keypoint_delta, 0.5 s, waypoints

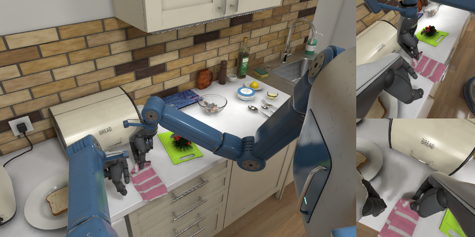R -177 807 806, 3 89 -45, -52 40 75, 0, tips 22 55 175, 24 76 176, 9 64 89, -14 61 80, -31 59 72. L -214 774 663, 21 97 -15, 1 -16 -99, 23, tips 22 -35 177, 22 -98 178, 9 -62 105, -14 -57 94, -30 -56 85. Camera 1765, -1 58 82, 100 2 0

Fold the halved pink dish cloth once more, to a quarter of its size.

R500500500t502517494i503483493m500500500r499500500l501500500 L533531512491495485504498474t500500500i500500500m500500500l500501499
